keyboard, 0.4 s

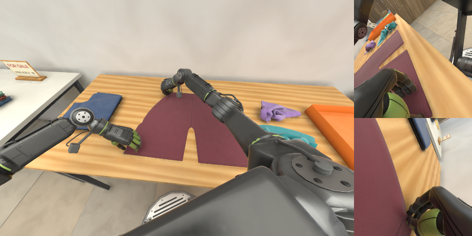R -60 511 647, 3 90 43, -99 -2 10, 0, tips 17 45 123, 22 57 126, 4 53 125, -12 49 122, -28 51 109. L -215 503 238, 6 100 0, -99 6 10, 45, tips 15 -17 125, 21 -77 126, 4 -77 126, -12 -77 122, -27 -79 109. Base. Head -22 50. Camera 530, 0 77 64, 100 0 0

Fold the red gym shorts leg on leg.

R> index 0 0 1 L> z6 thumb 0 3 0 index 0 -4 0 middle 0 -3 0 ring 0 -4 0 little 0 -3 1
